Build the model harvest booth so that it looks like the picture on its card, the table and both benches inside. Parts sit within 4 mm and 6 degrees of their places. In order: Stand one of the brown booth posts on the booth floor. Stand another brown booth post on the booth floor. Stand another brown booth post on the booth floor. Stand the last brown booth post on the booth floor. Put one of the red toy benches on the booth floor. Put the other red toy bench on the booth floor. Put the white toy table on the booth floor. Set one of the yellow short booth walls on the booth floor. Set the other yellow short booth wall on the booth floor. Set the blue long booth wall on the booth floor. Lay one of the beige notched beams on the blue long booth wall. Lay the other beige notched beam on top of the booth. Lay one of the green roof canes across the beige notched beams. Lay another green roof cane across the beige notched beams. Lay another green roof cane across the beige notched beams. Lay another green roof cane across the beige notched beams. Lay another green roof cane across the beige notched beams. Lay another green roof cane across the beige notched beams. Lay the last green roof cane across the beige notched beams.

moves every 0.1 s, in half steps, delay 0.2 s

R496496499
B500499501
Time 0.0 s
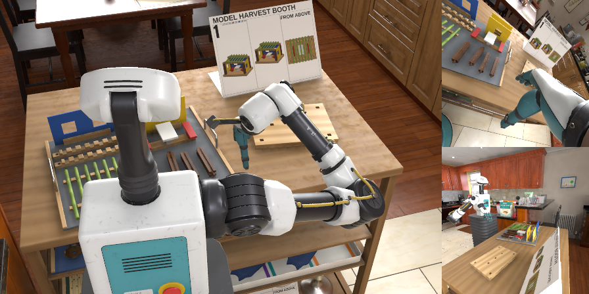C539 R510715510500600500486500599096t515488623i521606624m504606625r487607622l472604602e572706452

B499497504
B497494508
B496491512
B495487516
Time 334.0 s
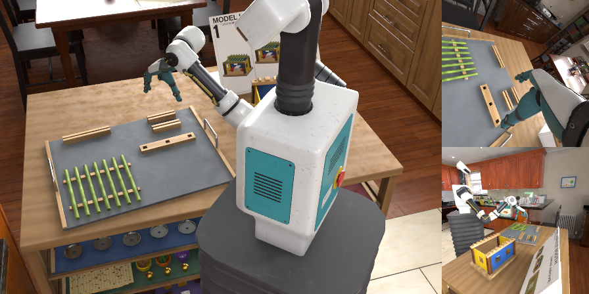C539 R451712577501600502414500550096t515488623i524605624m506607625r490540566l478539559e522708523

B495498531
B493497542
B491496552
B490496560
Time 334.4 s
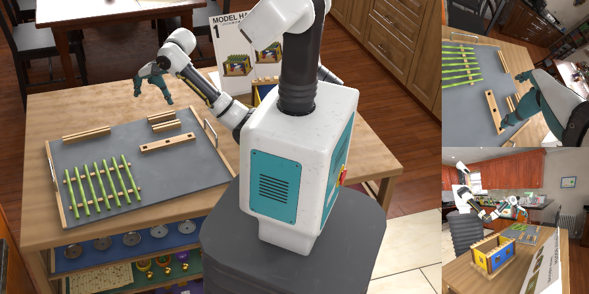C539 R439712568501600502409500541096t515488623i524605624m506607625r490540566l478539559e517708522

B489495567
B489495572
B488495576
B488494577
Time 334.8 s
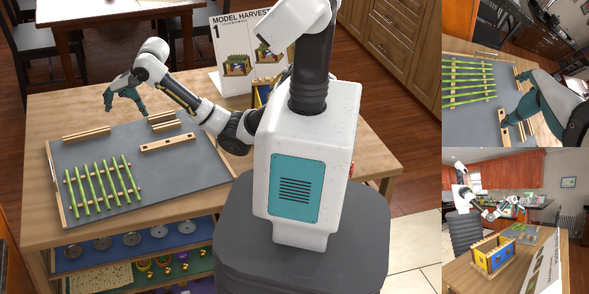C539 R421712549501600502403500524096t515488623i524605624m506607625r490540566l478539559e505708518

B488494577
B488495576
B488495572
B489495567
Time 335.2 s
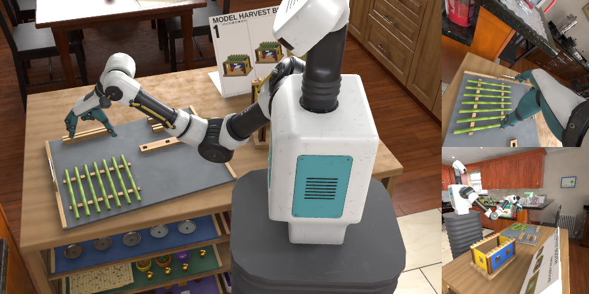C539 R401712517500600502400500498096t515488623i524605624m506607625r490540566l478539559e492708511

B490496560
B491497553
B493497543
B495497532
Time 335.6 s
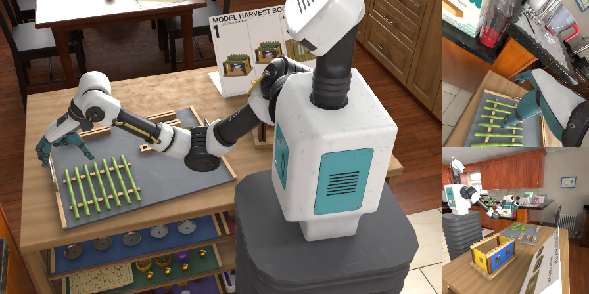C539 R394712496500600502402500482096t515488623i524605624m506607625r490540566l478539559e483708502

B497499520
B499500509
hold
hold
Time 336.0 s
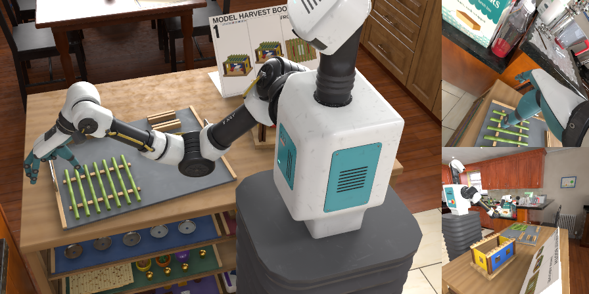C539 R392712487500600502403500475096t515488623i524605624m506607625r490540566l478539559e480708499

hold
hold
R503500502t500514501i500491501m500490500
R501508508500498500500t500516501i500488501m500488500
R498518519t500514501i500487500m500488500
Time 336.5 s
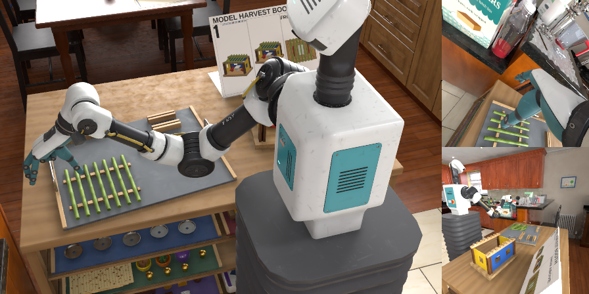C539 R392712487500600502403500475096t515491624i524603625m506604625r490540566l478539559e480708499

R496526527500496500500t500512500i500489500m500488500
R496536537499494502500t500514500i500489500m500488500
R494546546499494502500t500513500i500488500m500488500
R493550553499494502500t500511500i500489500m500488500
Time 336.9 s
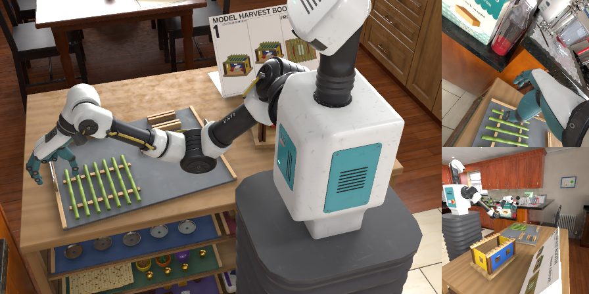C539 R390719493500600502404500472061t515510624i524586626m506587625r490540566l478539559e483708506

R495552555497494500500t500509500i500488500m500488500
R495552555498492499500t500509500i500488500m500488500
R493552553500492500500t500509500i500488500m500488500
R492550548499494502500t500503500i500494500m500495500
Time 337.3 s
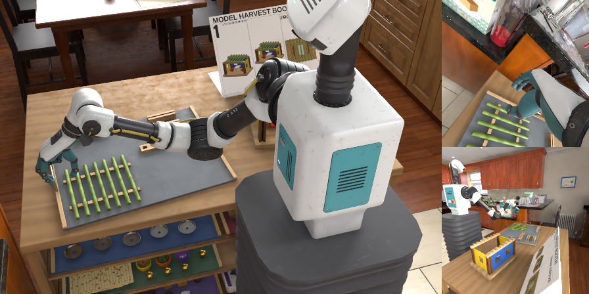C539 R389729503500600500405500468037t515522624i524573626m506574625r490540566l478539559e487706516

R495546542499496502500t500504500i500496500m500495500
R494540533t500503499i500497499m500498499
R494536526502498501500t501512497i499493498m500494498r500501498l501500498
R495532516t500504499i500498499m500498499r500500499l501500500
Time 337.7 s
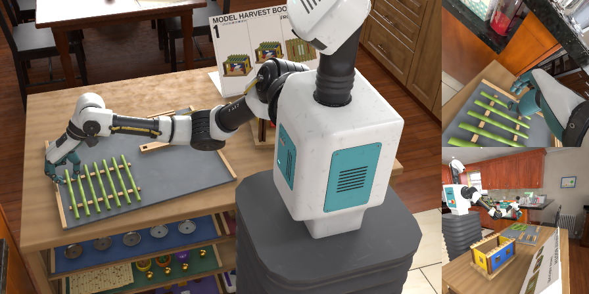C539 R387740513500600500407500464021t515528625i524564626m506565625r490540566l478539559e488705520

R494530511t501508498i499496499m500496499r500500498l500500499
R495526509t500495501i500504501m500502501r500500501l500500501
R495524509
R497522507t499494502
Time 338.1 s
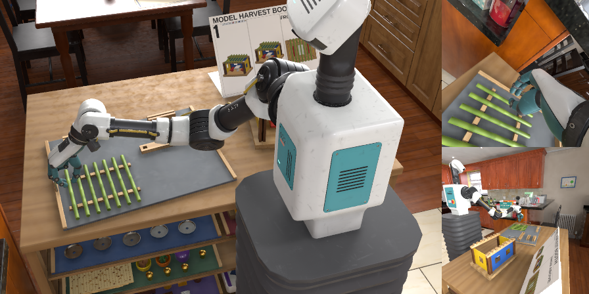C539 R385749518500600500407500463009t516536623i523559624m506561624r490540565l479539559e486705519

R499518504
R500510503
R500504500
hold
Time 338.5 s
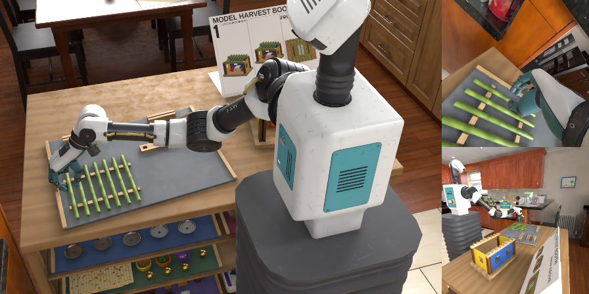C539 R384753519500600500407500463018t515530624i523563625m506563625r490540566l479539559e485705517

hold
R503496500
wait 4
R502500497
R502502497
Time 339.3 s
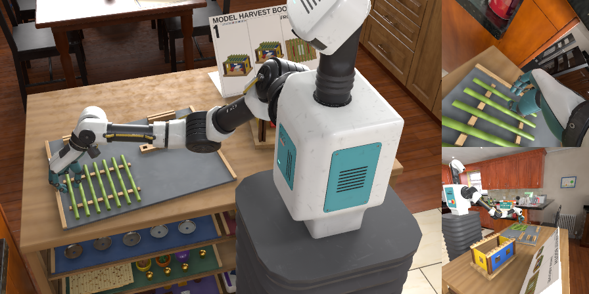C539 R384754519500600500407500463018t515530625i523563625m506563625r490540566l479539559e485705517

R502506497
R501506498
R501508498498498499500
R501508498
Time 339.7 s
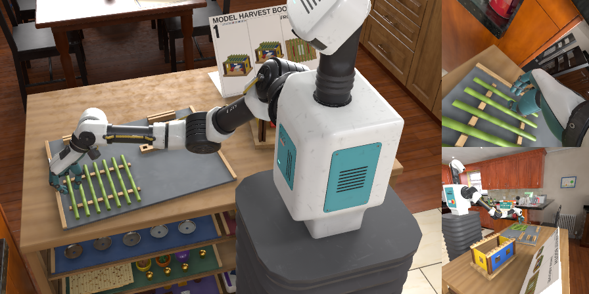C539 R384756519500600500407500463018t515530625i523563625m506563625r490540566l479539559e485705516

R502508497500500500500
R502506497
R504506498
R502504497
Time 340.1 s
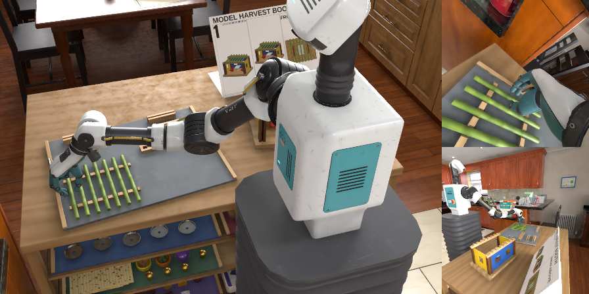C539 R384759519500600500407500463018t515530625i523563625m506563625r490540566l479539559e484705515

R502506497
R502506497
R502504497
R501500498
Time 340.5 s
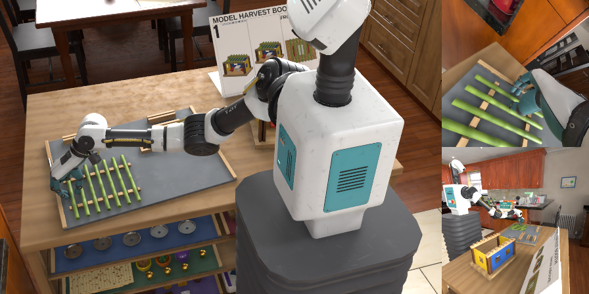C539 R384760519500600500407500463018t515530625i523563625m506563625r490540566l479539559e484705515

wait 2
R504498498
R504500498t500506500i500496500m500496500
hold
R506498499i500496500m500496500
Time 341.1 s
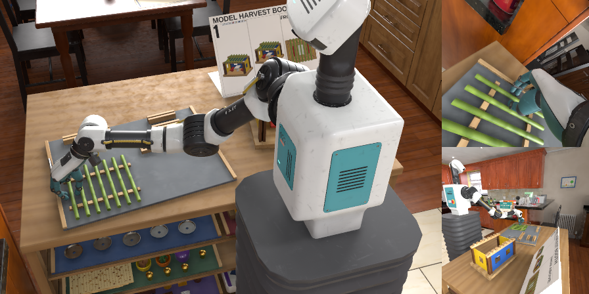C539 R384761519500600500407500463017t515531625i523563625m506563625r490540566l479539559e484705514

R503500500t500506499i500496500m500496500
Rt500506499i500496500m500498500
Rt500502500i500499500m500501500
Rt501506498i500499499m500499499
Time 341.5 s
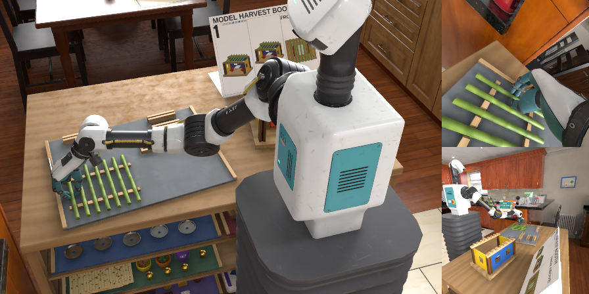C539 R384761519500600500407500463009t515535625i524559626m506559625r490540566l479539559e484705514

Rt501510496i499497498m500496498r500500497l500500498
Rt501511496i499495498l501500497
Rt501509497r500500497
Rr500500497l501501497
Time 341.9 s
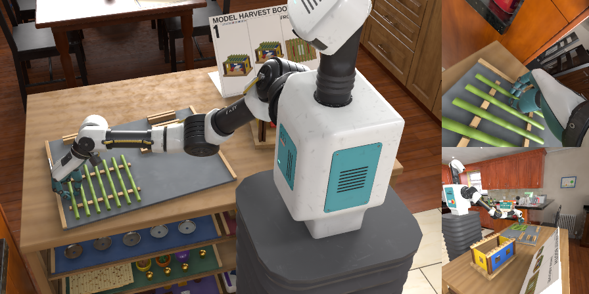C539 R384761519500600500407500463007t515537624i524559625m507559625r490540564l479539558e484705514

Rr500500497
Rr500500497l500500498
Rr500500497l500500498
hold
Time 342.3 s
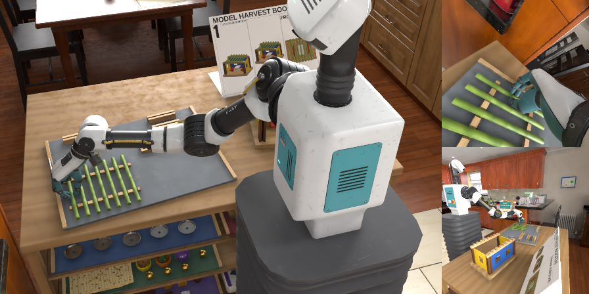C539 R384761519500600500407500463007t515537624i524559625m507559625r490540560l479540555e484705514

Rr500501497l500501498
R503494500
R503492500
R503486500m499495498r499501499l500501499
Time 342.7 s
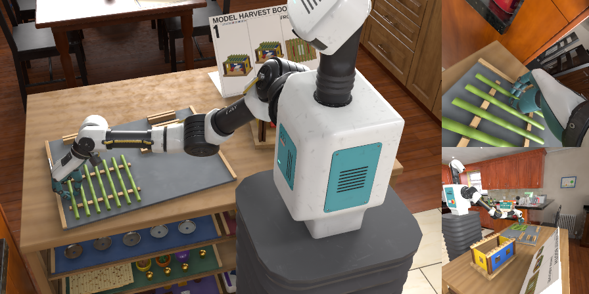C539 R384761519500600500407500463007t515537624i524559625m507559625r491541557l479541552e484705515

R502482497
R504480498
R504482498r500502499
R501482498
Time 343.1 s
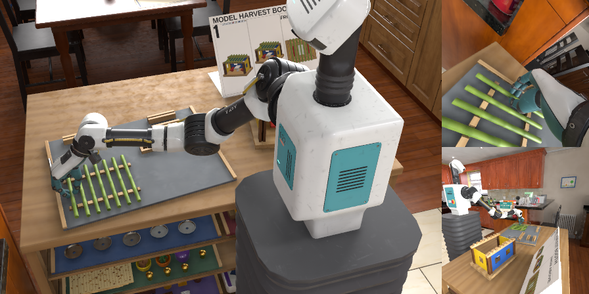C539 R384759519500600500407500463006t515537624i524559625m506558625r490542556l478542551e484705516

R501484498
R501484498
R504488498
R504492498
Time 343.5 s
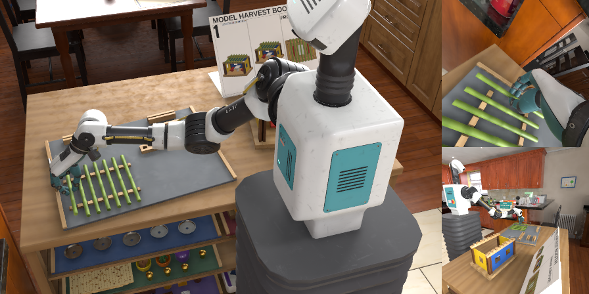C539 R384756519500600500407500463006t515537624i524559625m506558625r490543556l478542551e484705516

hold
hold
R503488500
R504478501500498500500
R509466502500496500500
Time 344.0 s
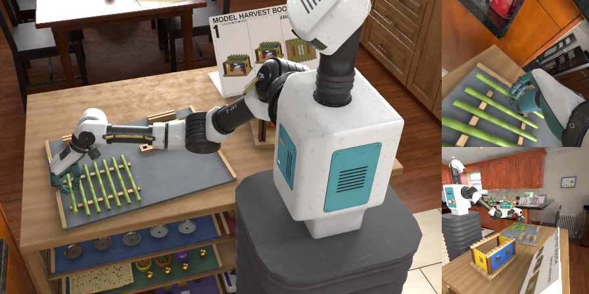C539 R384754519500600500407500463006t515537624i524559625m506558625r490543556l478542551e485705517

R512456502500494500500
R514446501500490500500
R517440504500484500500
R522444505500478500500
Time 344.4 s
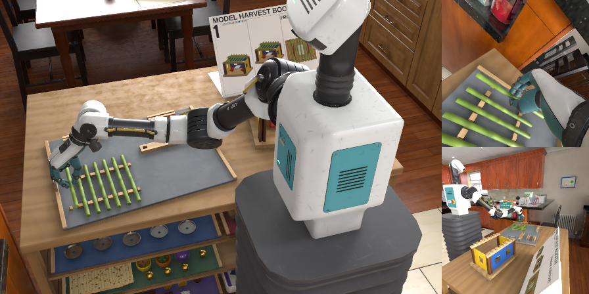C539 R386745520500600500410500457006t515537624i524559625m506558625r490543556l478542551e486703521

R523450506500474500500
R523456506500470500500
R523458506499466502500
R526460506498466499500
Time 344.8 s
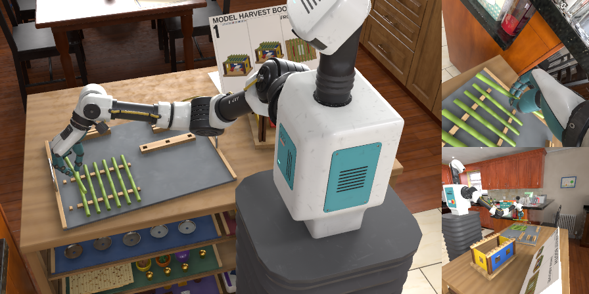C539 R390737521500600500418500442006t515537624i524559625m506558625r490543556l478542551e488698529

R528462507498466499500
R526462506500464500500
R525462504500464500500
R525462504500466500500
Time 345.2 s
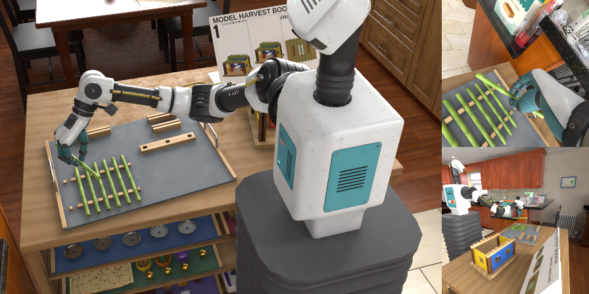C539 R396728523499600500439500421006t515537624i524558625m506558625r490543556l478542551e488692535

R525460507500466500500
R527462508498466499500t500508497i499495498
R525466507498468499500
R522470505500472500500
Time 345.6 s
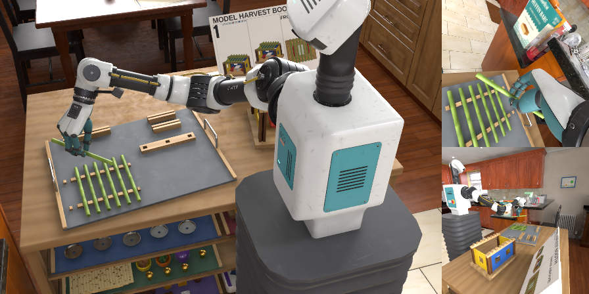C539 R400722525499600500458499409006t515537624i524558625m506558625r490543556l478542551e486687538

R517474504501478498500
R513482503501486498500
R508488499500490500500
hold
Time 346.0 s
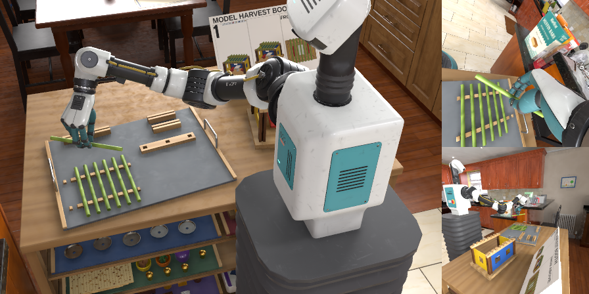C539 R404717526500600500474500403006t514536624i523558625m506558625r490543556l478542551e484684538

hold
hold
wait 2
B500500496
B500500489
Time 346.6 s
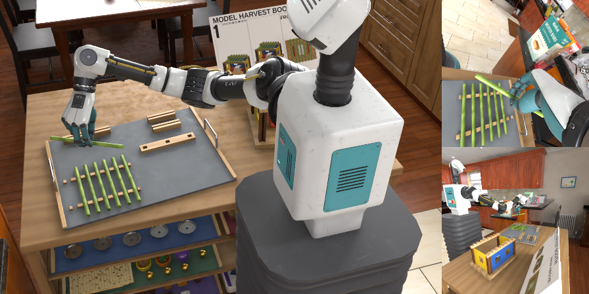C539 R404717526500600500476500403006t514536624i523558625m506558625r490543556l478542551e484684538

B500500480
B500500472
B500500465
B500500457
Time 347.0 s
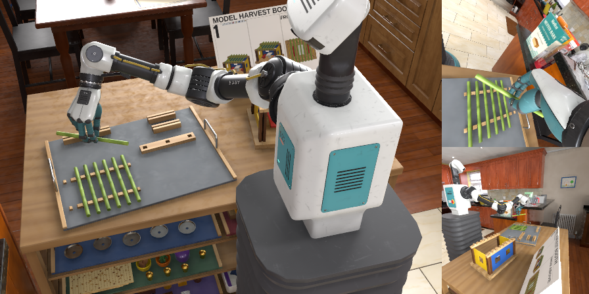C539 R410717535500600500469500405006t514536624i523558625m506558625r490543556l478542551e489684542

B500500450
B500500443
B500500437
B500500433
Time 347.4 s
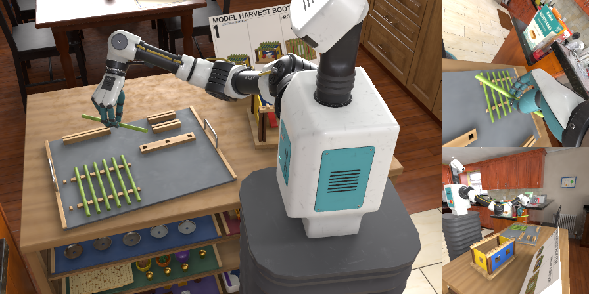C539 R425717553500600500456500410006t514536624i523558625m506558625r490543556l478542551e505684549

B500500428
B500500425
B500500422
B500500419
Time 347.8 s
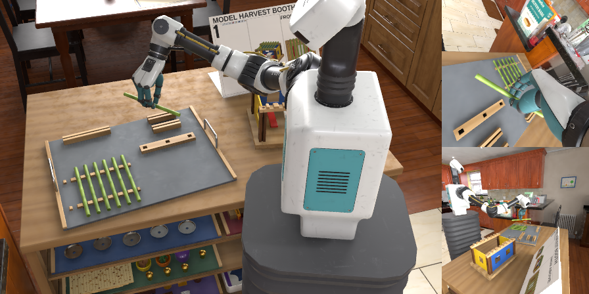C539 R452717576499600500438500422006t514536624i523558625m506558625r490543556l478542551e530684555

B500500417
B500500418
B500500419
R501496496 B500500420
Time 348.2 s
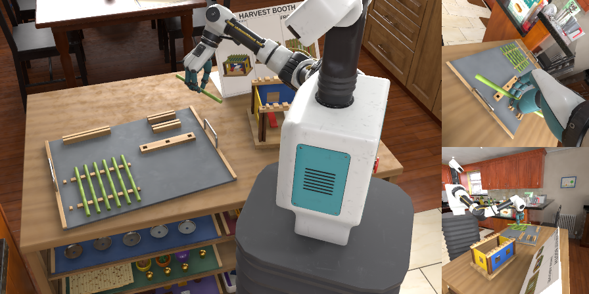C539 R489717595499600500421499439006t514536624i523558625m506558625r490543556l478542551e559684555

B500500422
B500500425
B500500430
B500500435
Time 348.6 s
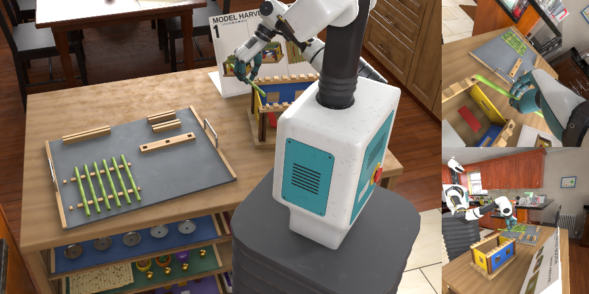C539 R528717604499600500408499460006t514536624i523558625m506558625r490543556l478542551e587684549

B500500439
B500500445
B500500452
B500500459
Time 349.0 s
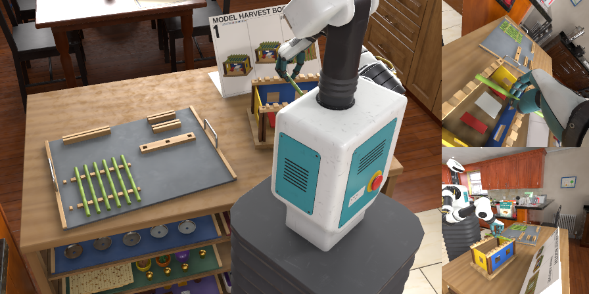C539 R559716604499600500402499478006t514537624i523558625m506558625r490543556l478542551e606684539

B500500466
B500500475
B500500483
B500500491
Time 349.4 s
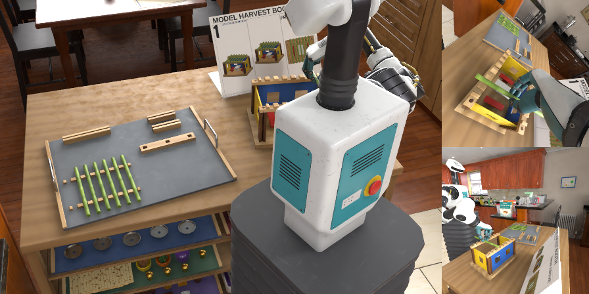C539 R577716602499600500401499488006t514537624i523558625m506558625r490543556l478542551e617684532

hold
hold
hold
hold
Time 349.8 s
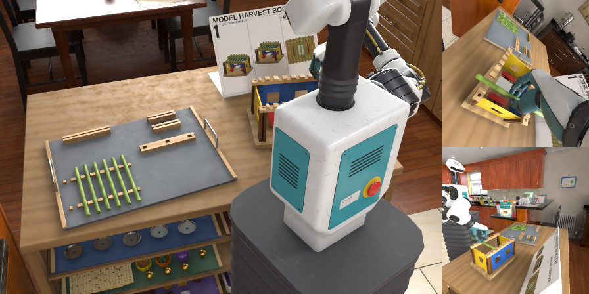C539 R579717601500600500400500490006t514537624i523558625m506558625r490543556l478542551e618684531

hold
R500500497
R498502496
R497506498
R497506498498500499500
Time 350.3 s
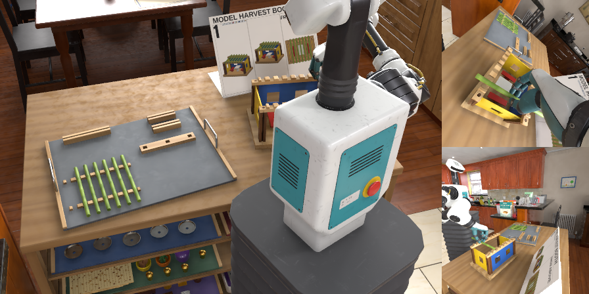C539 R579717601500600500401500490006t514537624i523558625m506558625r490543556l478542551e618684531

R497506498
R497508498
R497510498
R498508496499500502500
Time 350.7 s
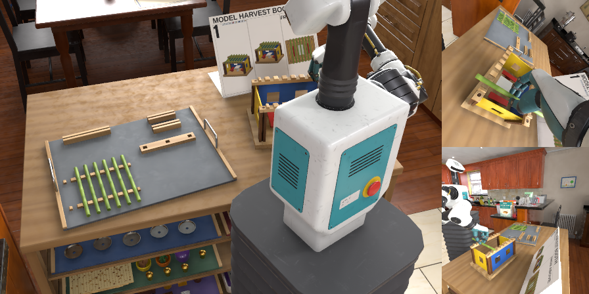C539 R579719602500600499401500490006t514537624i523558625m506558625r490543556l478542551e616685531

R498506496
R498508499
R500508497
R500506497
